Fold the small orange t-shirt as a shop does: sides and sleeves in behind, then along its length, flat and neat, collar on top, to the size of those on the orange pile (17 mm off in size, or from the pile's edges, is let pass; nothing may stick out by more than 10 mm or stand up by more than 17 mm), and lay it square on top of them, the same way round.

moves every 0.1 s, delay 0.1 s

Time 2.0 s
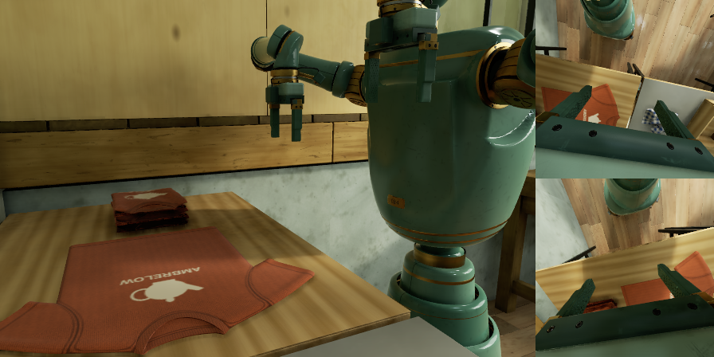C511 R506522479500600499539499408110e495464551 L547499403499600500539501408110e596459351

hold
B501500500
B503500500
R500500500 L500500500 B507501500
B511501500
B514501500
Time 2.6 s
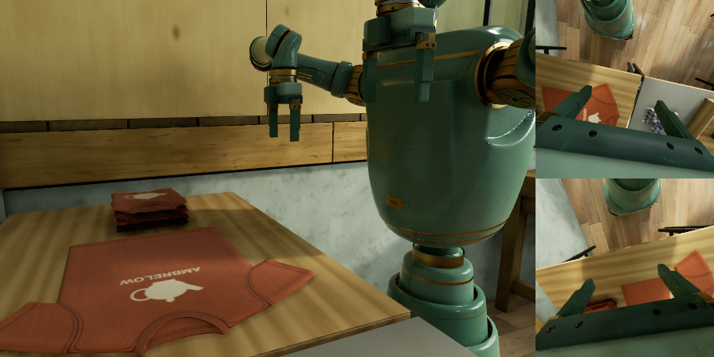C511 R504522478500600499539499408110e492464550 L545499402499600500539501408110e594459350

B517502501
B520502501
B523502500
B525502500
B526502500
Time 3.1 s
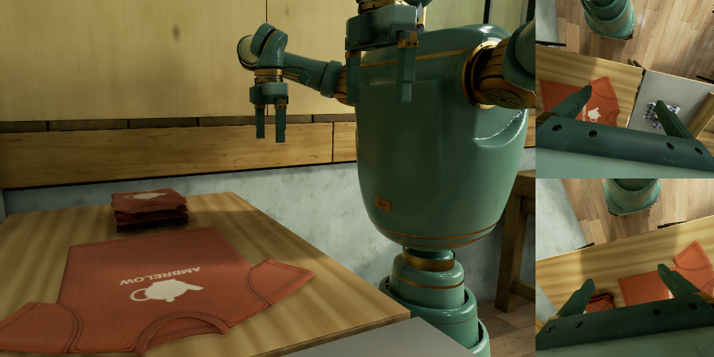C511 R494522473500600499539499408110e483464544 L536499397499600500539501408110e585459345

B527503501
B527503501
B527503500
B527502500
B526502501
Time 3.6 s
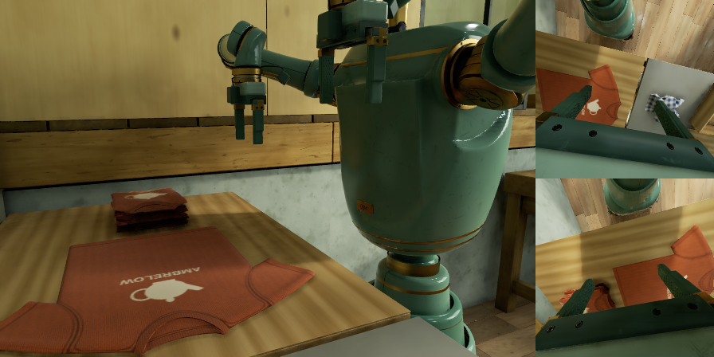C511 R482522466500600499539499408110e470464538 L523499390499600500539501408110e572459338

B524502501
B522502500
B520502500
B517502500
B514501500
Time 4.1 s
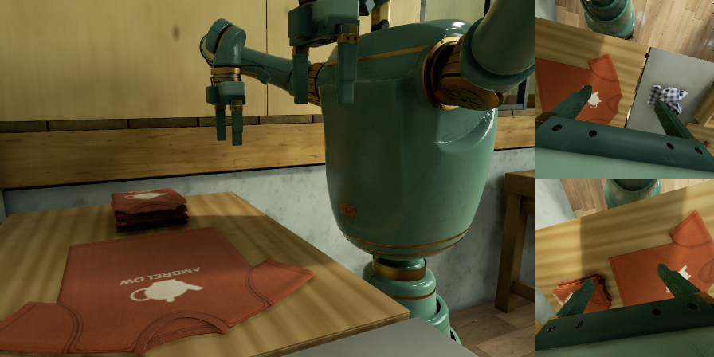C511 R472522460500600499539499408110e460464532 L513499384499600500539501408110e563459333

B510501500
B507501501
hold
hold
hold
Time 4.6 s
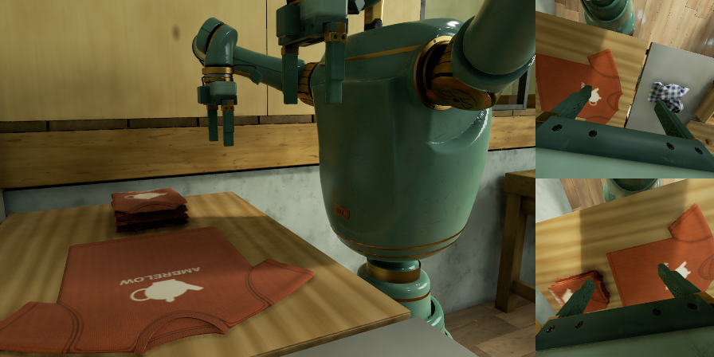C511 R469522459500600500540499408110e457464530 L511499383499600500539501408110e560459331

R489503499500507500460 L489507497500507500460
R476507497500515500460 L477514491500515500460
R469509496500518500460 L470519489500518500460
R470509497500518500471 L471518490500518500472
R473509497500518501500 L473518491500518500500
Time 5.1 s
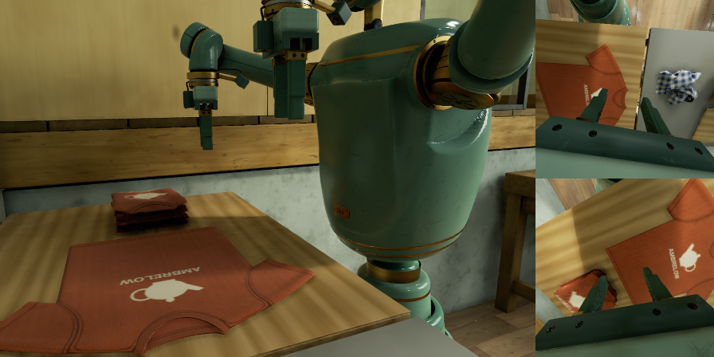C511 R458525457501600500517500402042e457467530 L500506379500600501518501402042e553466331

R473510497500518501500 L474518490500518501500
R473510497500518501500 L474519490500518501500
R474511497500518500500 L474520490500519501500
R475511496500518501500 L474520491500519500500
R475511496500518501500 L475520491499518500500
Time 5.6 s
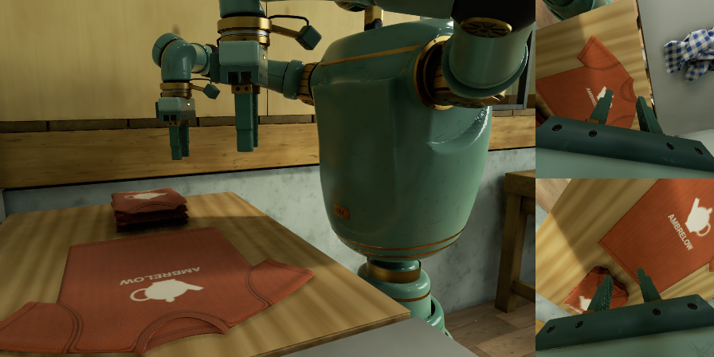C511 R444531456500600500484500401042e455471527 L487516374500600501485501401042e544476332

R476511496500518501500 L476520491499518501500
R477512497500518500500 L477520492500518501500e486526505
R478513497500518501500 L477520492500518501500
R479513497499518501500 L478521492500518501500
R480513496499517501500 L479521492500519501500
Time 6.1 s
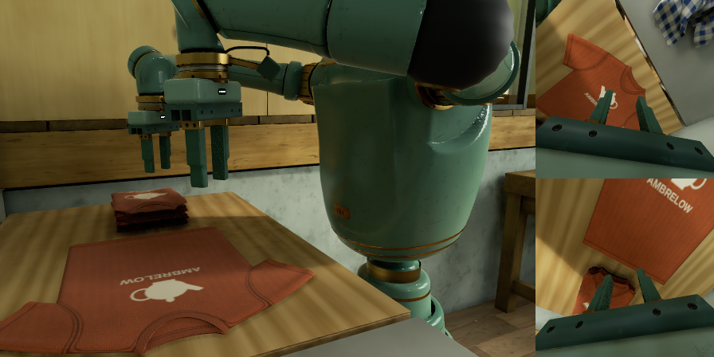C511 R432538454500600500453500412042e453476523 L474527370500600501454501411042e536488335

R481513496500517500500 L480521492500518500500
R481513496500515500500 L480521492499515500500
R482514496500512501500 L480521493499512501500
R482514496500510501500 L481522493500511501500
R483515496500510501500 L482522493500511501500
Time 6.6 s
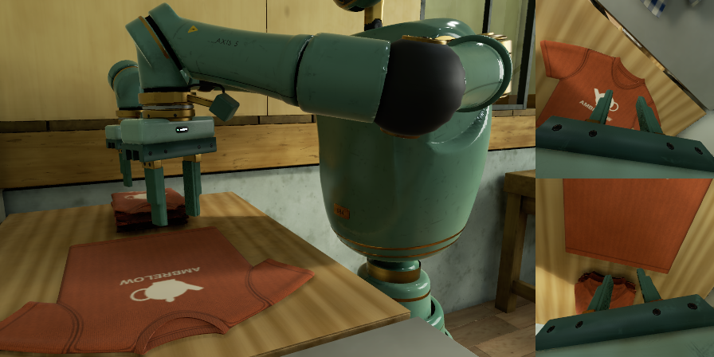C511 R422545452500600500432501426042e452481517 L464538365501600500433501426042e530498340

R484515496500510501500 L482523493500510501500
R484516497500510501500 L482523494500510501500
R484516497499510500500 L483523494500510501500
R485518496499510500500 L483523494500511501500
R486518496500510501500 L484523494499511501500
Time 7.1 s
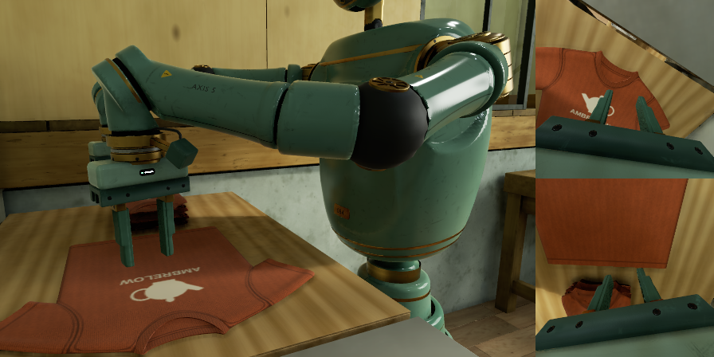C511 R413554450501600500420501440042e452487510 L454550362501600501420501440042e525507347

R487518496500510501500 L484523494500510501500
R487518497500510501500 L485524494500510501500
R487518497500510501500 L485524495500510501500
R488519496500510500500 L486525495499510501500
R490518496500510500500 L487523495500510501500
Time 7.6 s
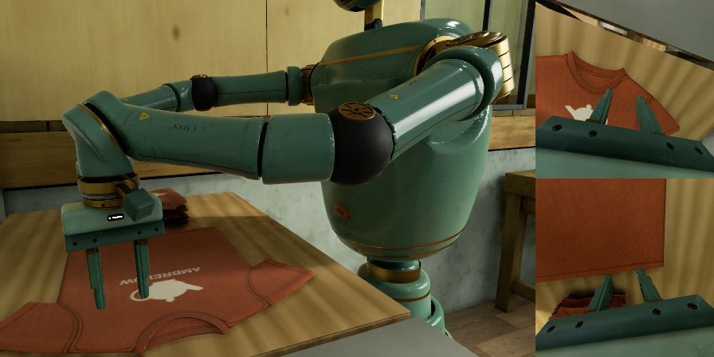C511 R407564448501600500410501456042e453494502 L447563359501600500410501455042e519512356

R494511498500506501500 L492514497500507501500
R498504500 L497505499
hold
hold
hold
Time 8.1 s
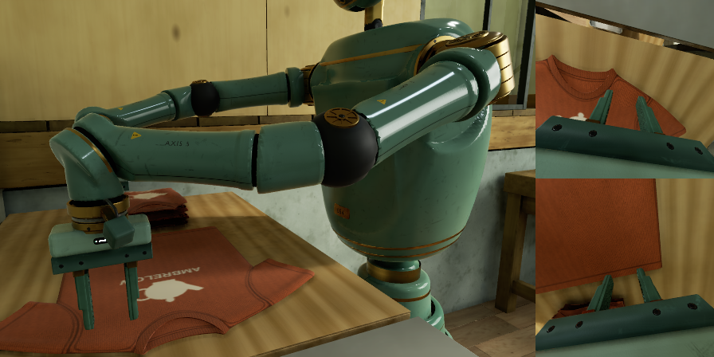C511 R405567448500600500408500461042e453496499 L444567358500600500408500461042e517513359

hold
hold
R500498500
hold
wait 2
R500505501 L500505500
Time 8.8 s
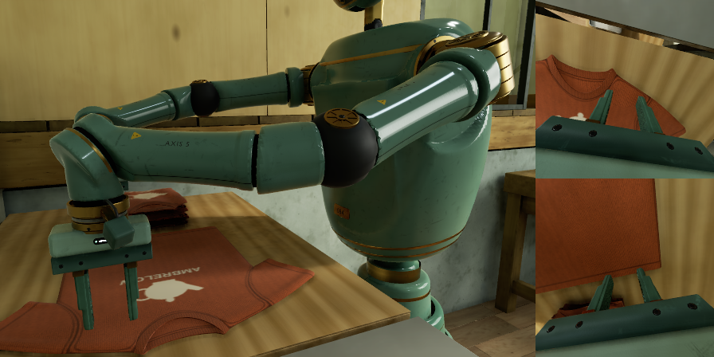C511 R405567448500600500408500461042e453496499 L444567358500600500408500461042e517513359

R499510502 L499510500
R499513502 L498513501
R499512502 L498511500
R500510502 L499509500
R500507501 L500507500
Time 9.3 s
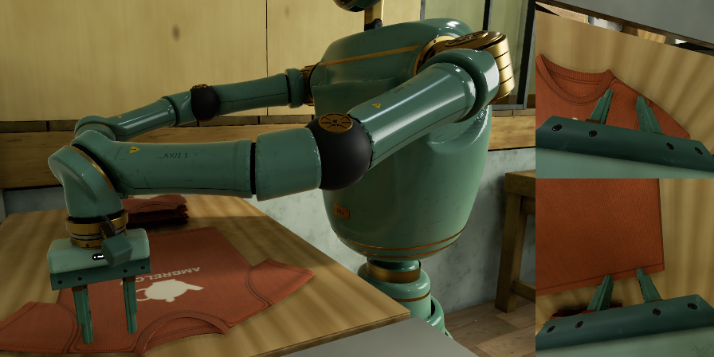C511 R404573448500600500408500460042e454500498 L443573358500600500408500461042e516515361

R500506501 L500506500
R500505500 L500505500
R501504500 L500504500
R501503500 L501503500
R500503500 L501502500
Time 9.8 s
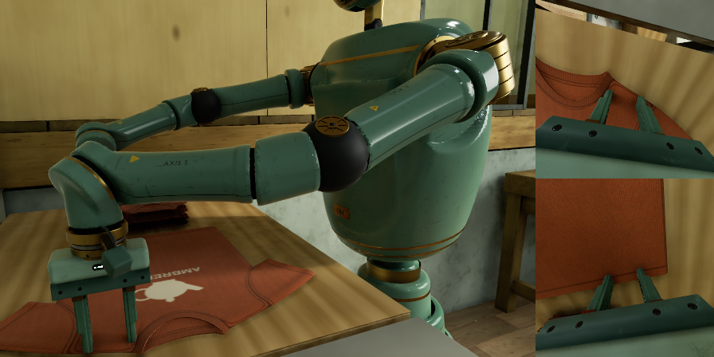C511 R404576449500600500408500461042e455501497 L443575358500600500408500461042e516515362

R500502500 L501503500
hold
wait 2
R500500500
R500501500
R500502500
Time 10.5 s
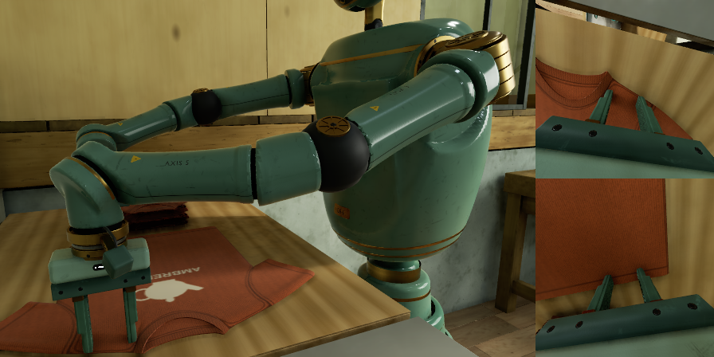C511 R404576449500600500408500461042e455502497 L443575358499600500408499461042e516515362

hold
R500501500
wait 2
R500501500500500500497 L501503500500500499497
hold
R500501500500500500497 L501503500500500499497
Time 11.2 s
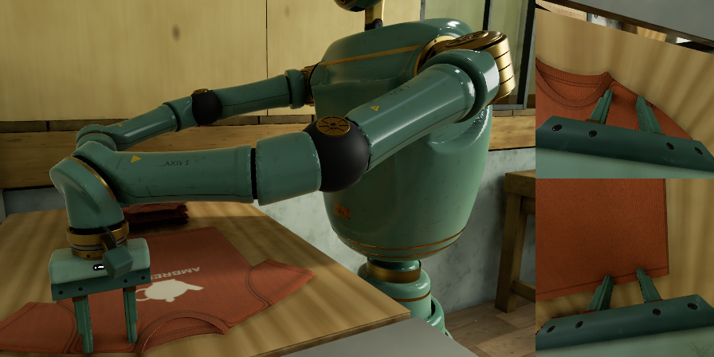C511 R404577449500600500408500461040e455502496 L443575358500600500408500461039e516515363

hold
R500500500500500500497 L501503500500500500497
hold
R501501500500500500497 L501503500500500500497
hold
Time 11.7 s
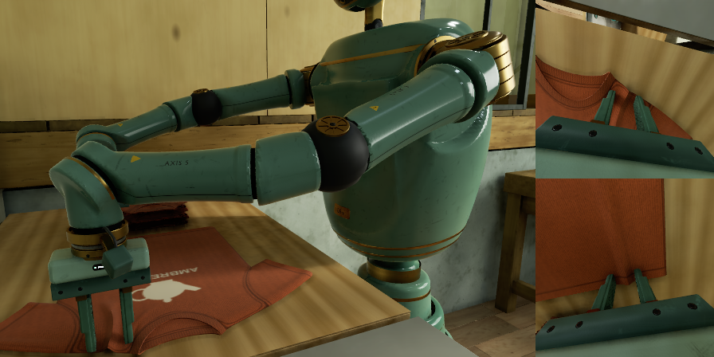C511 R404577449500600500408500461031e455502497 L443575358499600500408499461031e516515362

R500501500500500500497 L501503500500500499497
hold
R500501500500500499497 L501503500500500500497
hold
R500501500500500500497 L501503500500500499497
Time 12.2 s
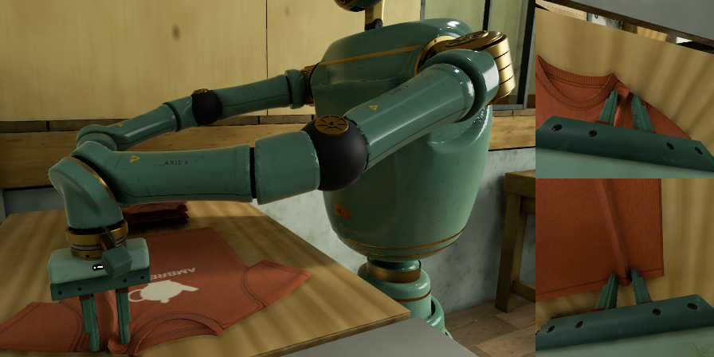C511 R404577449500600500408500461025e455502496 L443575358499600500408499461025e516515362

hold
R500501500500500500497 L501503500500500500497
L501503500500500500500
R500500500500500500497 L501503500500500500497
hold
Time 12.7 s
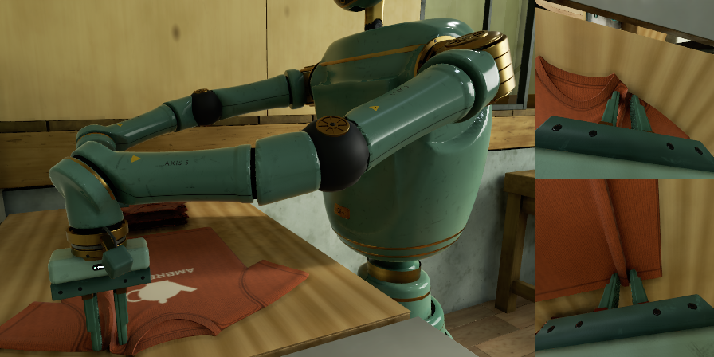C511 R404577449500600500408500461016e455502496 L443575358500600500408500461017e516515363

R500501500500500500497 L502503500500500499497
hold
R501501500500500500497 L501503500500500500497
hold
R500501500500500500497 L501503500500500500497
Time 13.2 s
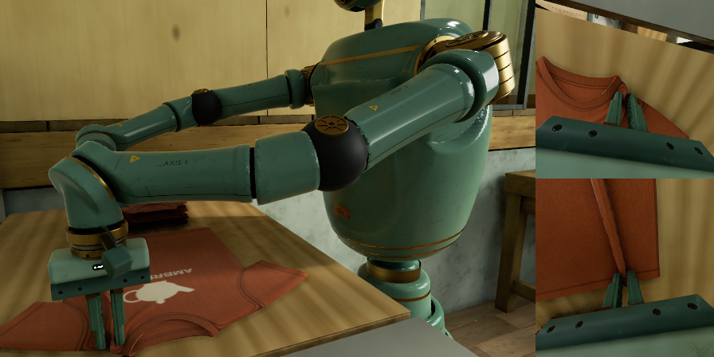C511 R404577449500600500408500461011e455502497 L443575358499600500408500461012e516515362

hold
R500501500500500500497 L501503500500500499497
hold
hold
hold
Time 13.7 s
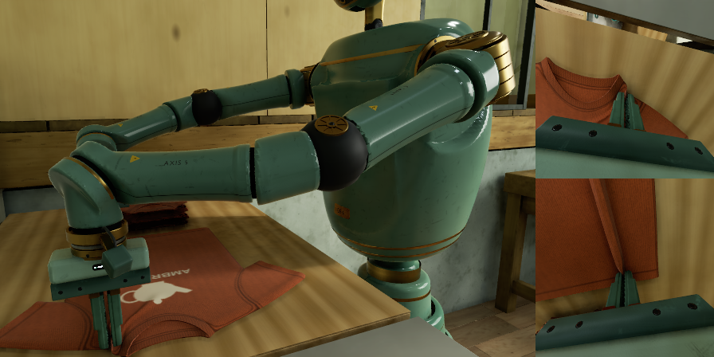C511 R404577449500600500408500461004e455502496 L443575358500600500408500461004e515515363

hold
R500501500500500500508 L501503500500500500508
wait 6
R500500500500500500506 L501502499500500500506
hold
R500499500 L501500500
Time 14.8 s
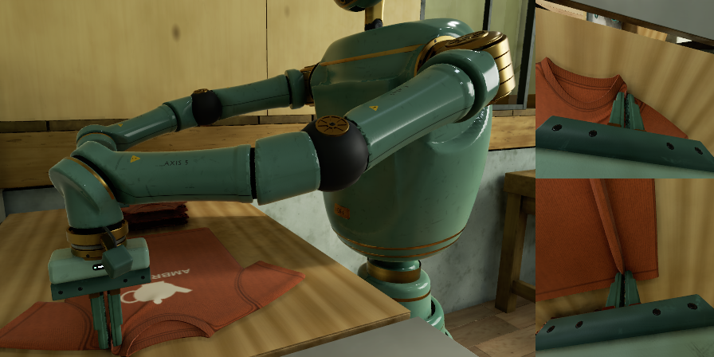C511 R404577449500600500408500461004e455502497 L443575358500600500408500461005e516515362

R501498500 L501498500
R501496500 L501496499499500500500
R501494501499500501500 L501494500499500501500
R500492501 L501492500499500502500
R500490501499500502500 L501490500
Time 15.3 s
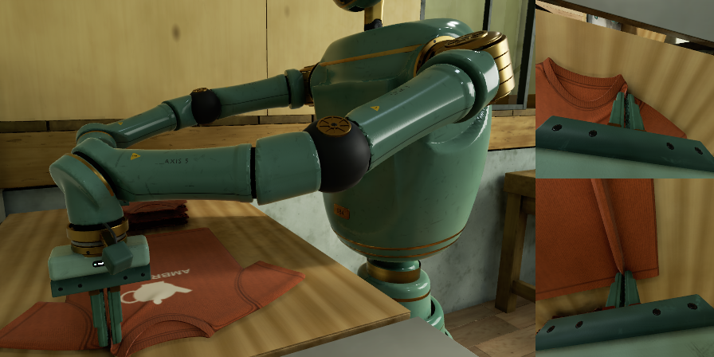C511 R404575449499600499408499461004e454501499 L443574358499600499408499461005e517515360

R500488500 L500488500499500501500
R501487500500500502500 L500486500499500502500
R501485501 L500484500
R501482501499501501500 L501482499500500502500
R500480501499500501500 L501480499
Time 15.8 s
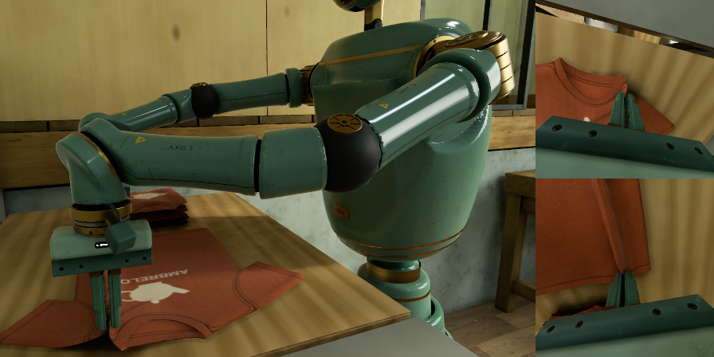C511 R404569449496600499408496461004e453496503 L443567358496600498408496461005e519514357

R500479501499500502500 L501479500499500501500
R501477500 L500478500499500501500
R500475501499500502500 L500477500499500502500
R500474501 L501474499
R501475501 L501475500499500501500
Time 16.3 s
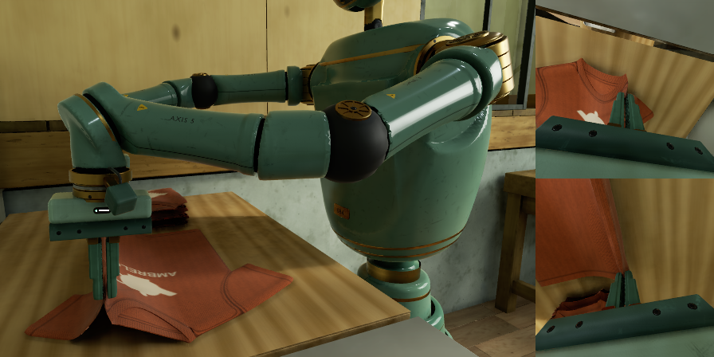C511 R404557449493600497408492461004e452489507 L443556357493600497408492461005e520510354

R501483501500500501500 L500484500
L500494500
R500499500
hold
hold
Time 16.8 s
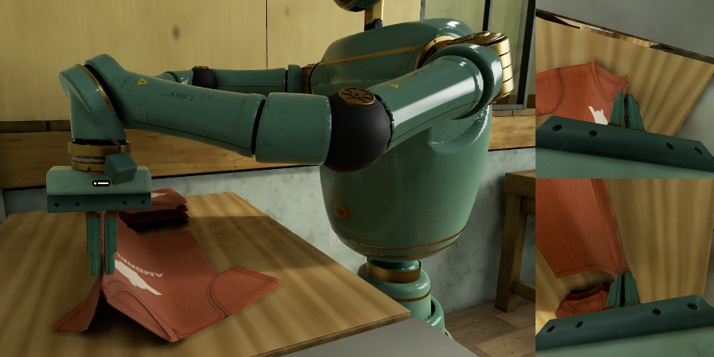C511 R404551449492600497408491461004e452487508 L443550357492600496408492461005e519508353

hold
L501500500
hold
R500494500500500501500 L501494500500500501500
R500484500499500502500 L501484500499500503500
R501477501498500503500 L500476500499500504500
R501475501498500504500 L500474500499500504500
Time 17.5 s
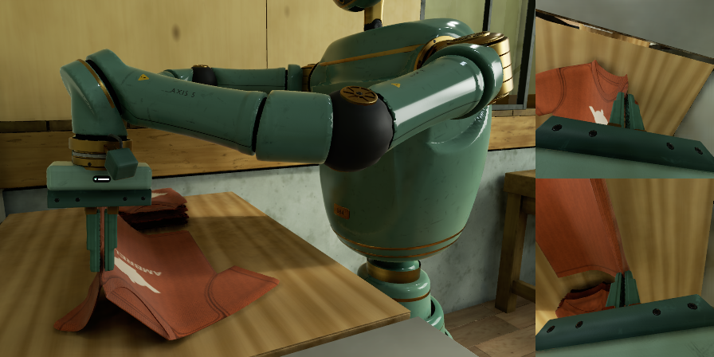C511 R404547449490599496409489461004e452484510 L443546357490599495408489461005e520506351

R500475501499500504500 L500475500498500503500
R500476500499500503500 L500476500498500503500
R500476500498500503500 L500476500498500504500
R500476500498500504500 L500476500499500504500
R500477500499500504500 L500476500499500504500
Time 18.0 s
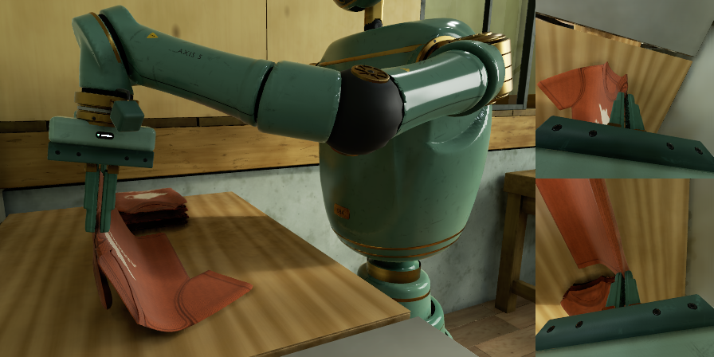C511 R404535449483598493410482461004e452477514 L443534357483598493409482462005e521500349

R500477500499500504500 L500477499498500503500
R500477500499500504500 L499477499498500504500
R499477500498500504500 L499478500498500504500
R500478500498500503500 L499477500498500504500
R500478500498500503500 L500478500499500503500
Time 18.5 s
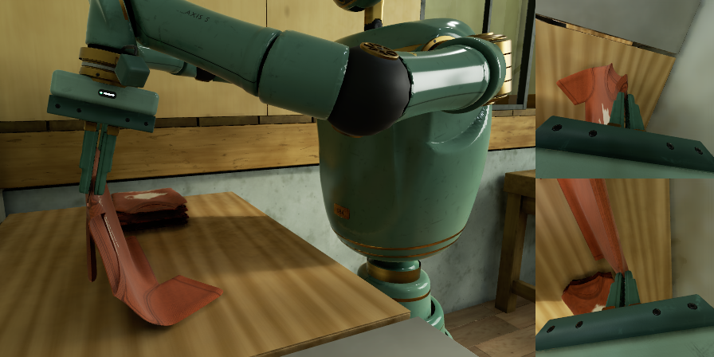C511 R403523449477597490411475462004e453472516 L443522357476597490411474463005e522495347

R499478500499500504500 L499478500499500503500
R499478499499500504500 L499479499498500504500
R499479499498500504500 L499479499498500504500
R499479500498500504500 L499479499498500504500
R498480500499500504500 L498479499498500504500
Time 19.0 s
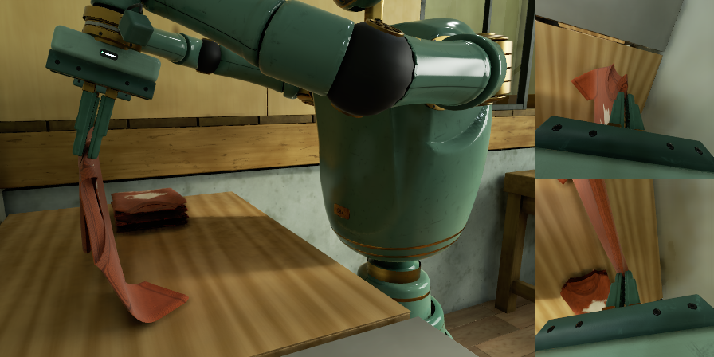C511 R402512448470595487413468463004e455467518 L442511357471595487413468463005e522490347

R498480500499501504500 L498479499498500504500
R498480499498501504500 L498480499499500504500
R498479499498500504500 L498480499499500504500
R498480499498500504500 L498480499498500504500
R497480499499500504500 L497480499498500504500
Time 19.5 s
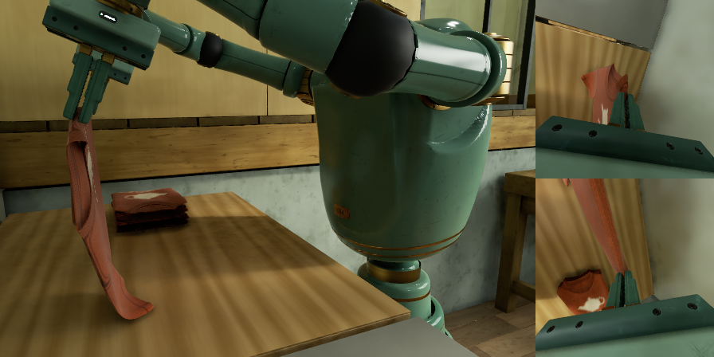C511 R401502448464592485415461464004e456462519 L441501356464592485415461464004e522485347

R497480499499500504500 L497480499498500504500
R497481499498500504500 L497481499498500504500
R497481498498500504500 L497481498498500504500
R497481499498500504500 L497482499499500504500
R497482499499500504500 L497482499499499504500
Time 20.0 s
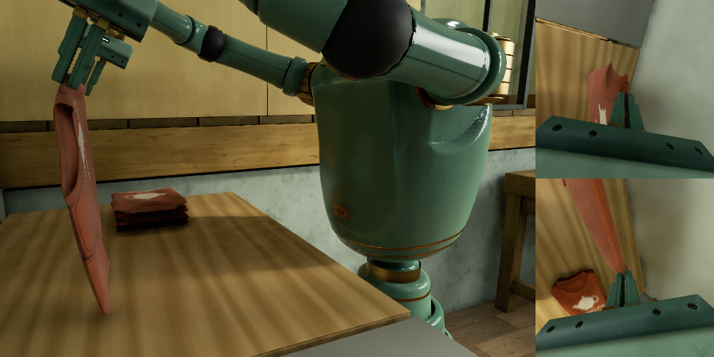C511 R399492447458589482418454465004e458459518 L439491355458589482418454466004e521481348

R497482499499500504500 L496482498498499504500
R498486499499500503500 L497485498498500503500
R499493499
hold
hold
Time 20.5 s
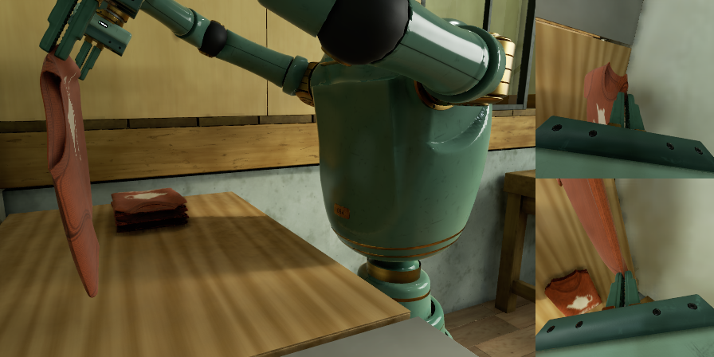C511 R398486446454587481420450466004e458457518 L437485355454587480420450466004e521478349

hold
hold
R501499501
R501499502 L501498500
hold
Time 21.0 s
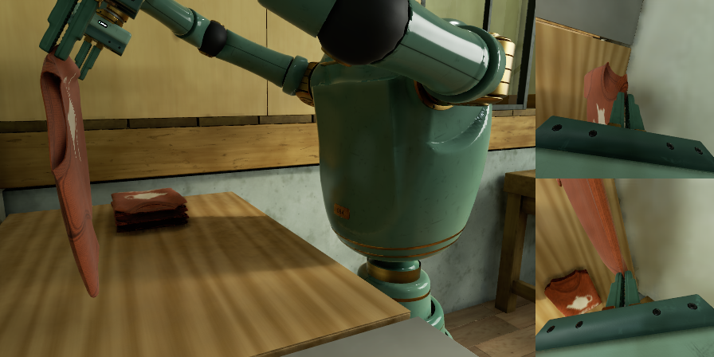C511 R398486446454587481420450466004e458457518 L437485355454587480420450466004e521478349

hold
hold
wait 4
R493500497499500501500 L494501497
R485501493 L486502494499500501500
R483503493499500502500 L483503493499500502500
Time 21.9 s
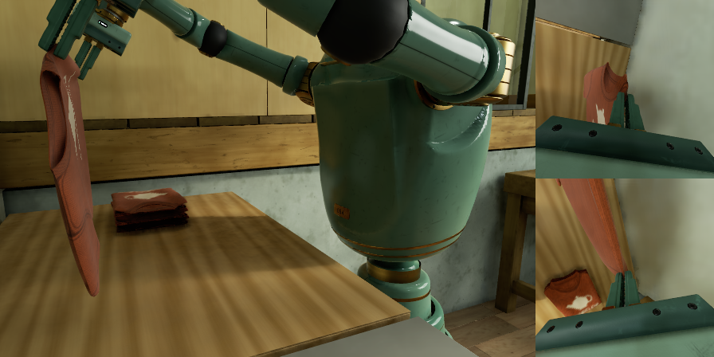C511 R396486446454586480420449467004e458457515 L436485354454587480420450466004e519478351

R486504494 L485503494499500503500
R490503496499500503500 L490503496
R492503496 L493503496499500502500
R494505498499500502500 L495505497499500502500
R497505499499500502500 L497506499499500502500
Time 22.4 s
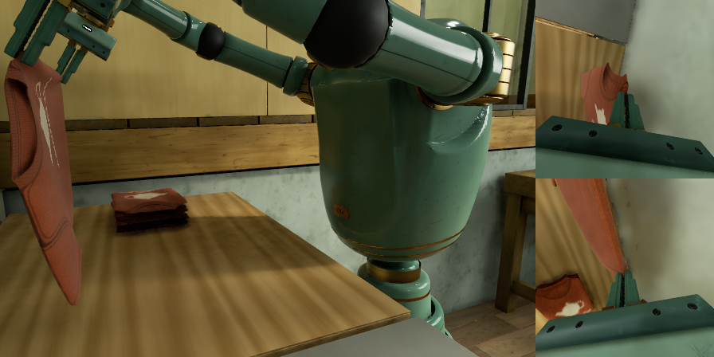C511 R390488443451585479422447467004e457460512 L429487351451585479422447467004e517480353

R501506501 L501506501
R506507502 L505506502
R510508504e497507510 L509508504
R512509505 L513510505
R514510507 L515510506
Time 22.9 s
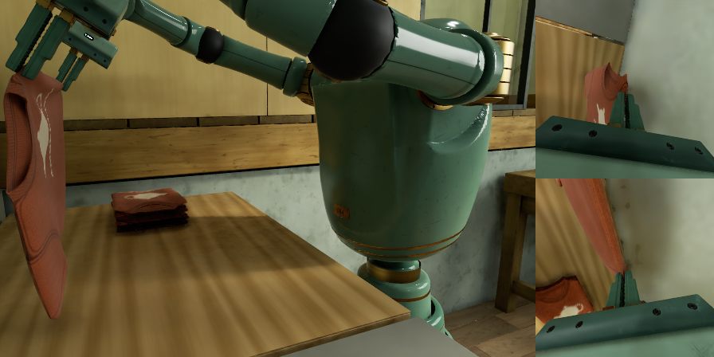C511 R391493444450584479423445467004e456463517 L431491352450584479423446467004e519484349

R516511507 L517510506500500500500
R517511507 L517510507e510512490
R516511507 L516511507
R515511507 L515511507
R515511507501500499500 L515510506
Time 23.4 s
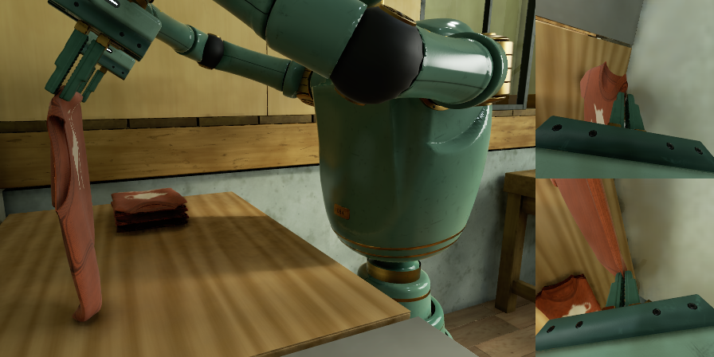C511 R399498447449584479423445467004e456465525 L439497355450584479423445468004e525490344

R515510507 L515509506501500499500
R515510507501500499500 L516510506501500498500
R516510507 L516510507
R516510507500500498500 L516510507
R516510507 L516510507500500499500
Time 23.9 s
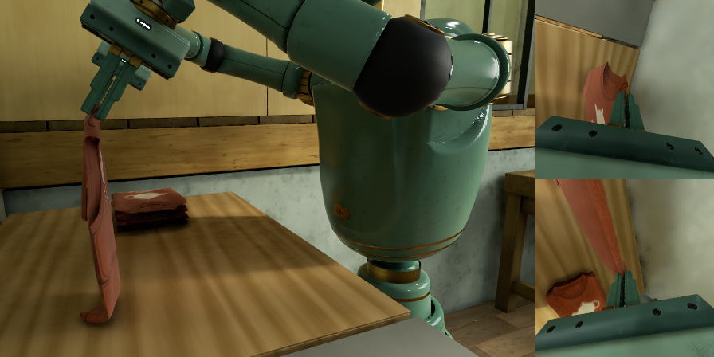C511 R407504450451584479422446467004e457467531 L446503359451585479422447467004e530492340

R516510507501500499500 L516510507
R516510507501500499500 L516510507501500498500
R516510507 L516511506
R516511507500500499500 L516511506
R516511507501500499500 L516510507500500499500
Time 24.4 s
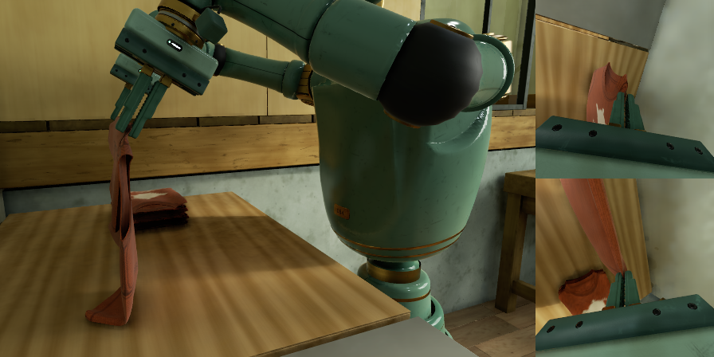C511 R415510454452586480421448467004e458469536 L454509362452586480421448467004e535494336

R515511507501500498500 L516510507
R515512506 L515511506501500498500
R515512506 L514512506
R514512506501500499500 L514512506
R514512507501500498500 L515511506500500499500
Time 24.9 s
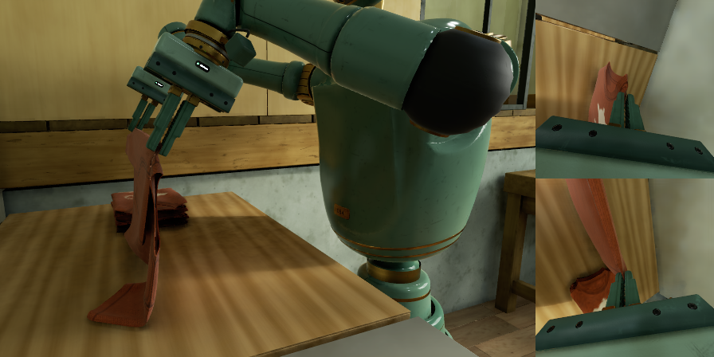C511 R423516457454587480420450466004e458471540 L462515365454587481420450466004e540496334

R514512506 L515512506501500498500e506506498
R514512506500500499500 L514512506501500498500
R514512506501500499500 L513512506
R513512506501500498500 L513513505500500498500
R513513506 L514513505
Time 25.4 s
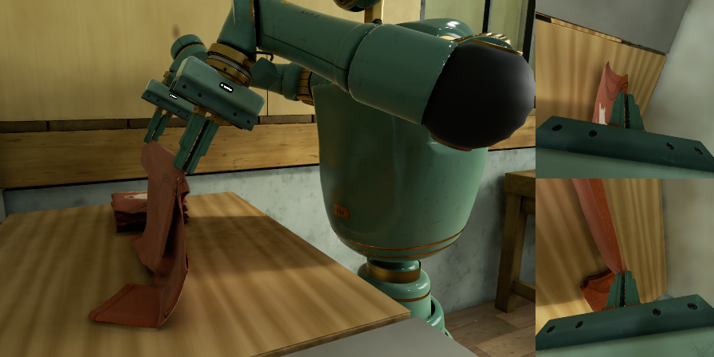C511 R430523460456588482419452466004e459474543 L469521368456588481419452466004e544499332

R513513506 L514513506501500498500
R513512505501500499500 L513512506
R508508503 L508508503
R503503502500500499500 L503502501
hold
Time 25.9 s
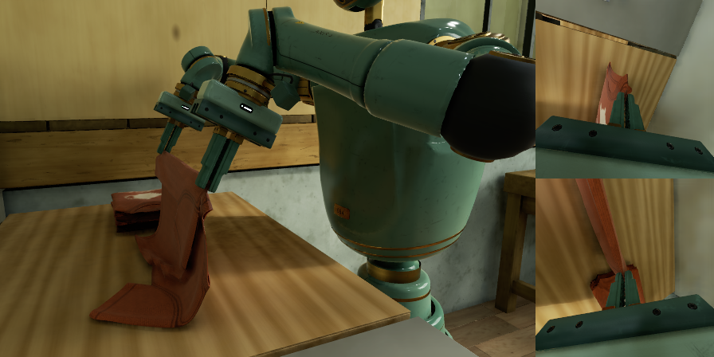C511 R435528462458589482418454465004e459476544 L474527370458589482418454465004e547501331

hold
hold
hold
hold
hold
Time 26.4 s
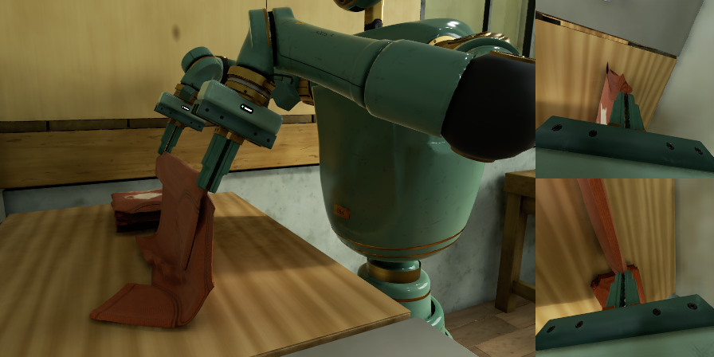C511 R435528462458589482418455465004e459476545 L474527370458589482418454465004e546501331

hold
hold
hold
hold
hold
R507505503501500499500 L507506503500500499500
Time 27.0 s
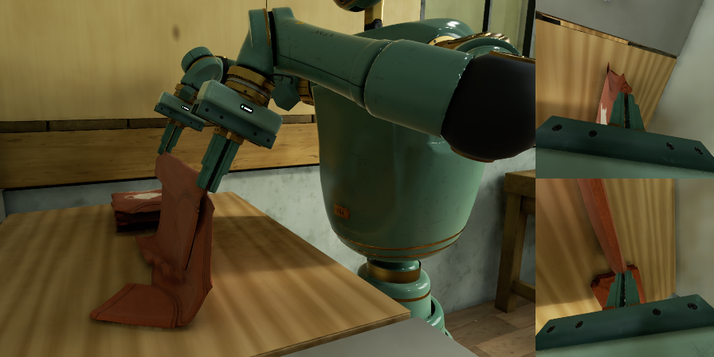C511 R435528462458589482418454465004e459476545 L474527370458589482418454465004e546501331

R514511506501500498500 L514511506501500498500
R518514508501500498500 L518514507501500498500
R518514508501500498500 L518514507501500498500
R517514507501500498500 L517514507501500497500
R516514507501500498500 L516514507501500497500
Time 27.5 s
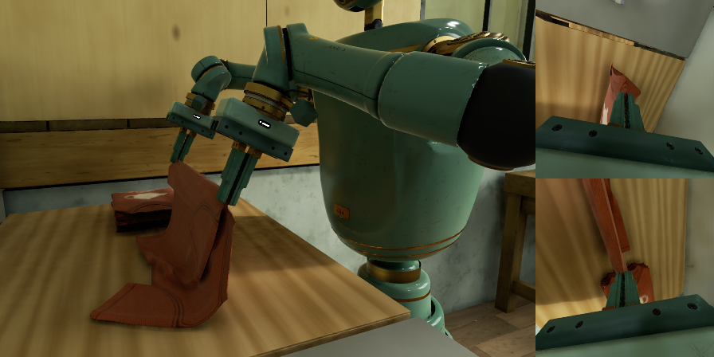C511 R443535466461591483417458464004e460479547 L482534374461591484417458465004e550503330

R515514507501500497500 L516513507501500497500
R515514507501500497500 L516513507501500498500
R515513506501500498500 L515514506501500498500
R514514506501500498500 L514514506501500497500
R513513506502500497500 L513513505501500497500
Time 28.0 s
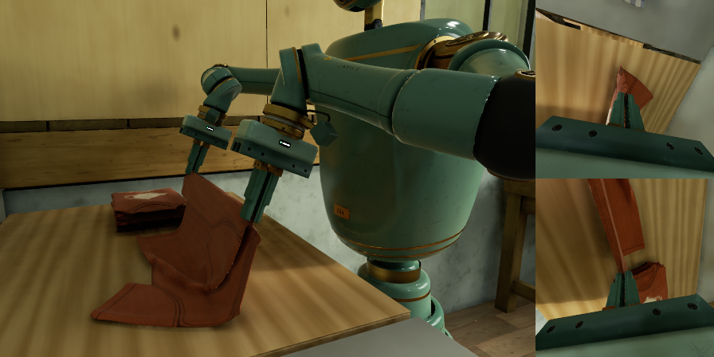C511 R450543469465592485415462464004e460482548 L490541377465592485415462464004e553506329

R513514506 L513513505501500497500e506509500
R513514505501500497500 L513513505501500498500
R512513505501500497500 L513514506501500497500
R512513506501500497500 L512514505501500497500
R512514505501500498500 L511513505501500497500
